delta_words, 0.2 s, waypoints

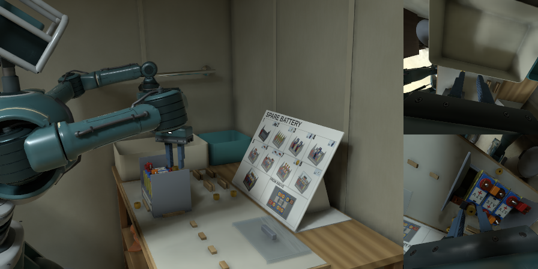R -98 358 1116, 0 100 0, -89 0 45, 28. L -206 289 1458, 0 100 -1, 94 0 34, 28. Base. Camera 1289, -1 23 97, 100 5 0

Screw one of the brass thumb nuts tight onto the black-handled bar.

R right 0 ccw 2 L right 0 B500500500
